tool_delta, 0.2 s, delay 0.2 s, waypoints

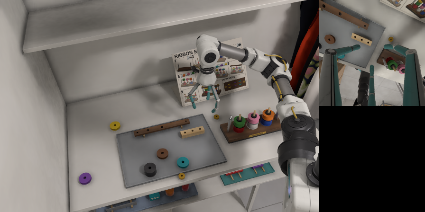R 153 942 956, 1 100 -1, 99 0 15, 86, tips 0 -48 200, 43 25 199, -43 25 199. Base. Camera 1133, -5 70 71, 100 7 0

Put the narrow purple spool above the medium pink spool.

R507474489500501506486t500507500i492495500m509495500 B500500501
